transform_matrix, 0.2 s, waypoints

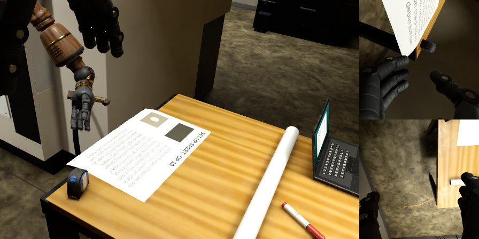R 677 41 517, 0 0 -100, 0 100 0, 126, tips 0 -75 145, 23 74 147, 0 74 147, -23 74 147. L 289 454 56, 62 -74 -26, 35 -2 93, 34, tips 0 27 144, 23 -25 146, 0 -24 146, -23 -25 146. Camera 957 -214 672, -36 76 -54, 87 48 9
right matrix: -1.000 -0.001 -0.001 0.677 -0.001 1.000 0.000 0.041 0.001 0.000 -1.000 0.517; gripper: 0.126; thumb: 0.000 -0.075 0.145; index: 0.023 0.074 0.147; middle: 0.000 0.074 0.147; ring: -0.023 0.074 0.147
left matrix: 0.699 0.355 0.621 0.289 0.671 -0.025 -0.741 0.454 -0.248 0.935 -0.255 0.056; gripper: 0.034; thumb: 0.000 0.027 0.144; index: 0.023 -0.025 0.146; middle: 0.000 -0.024 0.146; ring: -0.023 -0.025 0.146

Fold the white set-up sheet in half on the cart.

right matrix: -1.000 -0.002 -0.001 0.679 -0.002 1.000 0.000 0.044 0.001 0.000 -1.000 0.516
left matrix: 0.643 0.268 0.718 0.280 0.750 -0.025 -0.662 0.435 -0.159 0.963 -0.217 0.032; index: 0.023 -0.026 0.146; middle: 0.000 -0.025 0.146
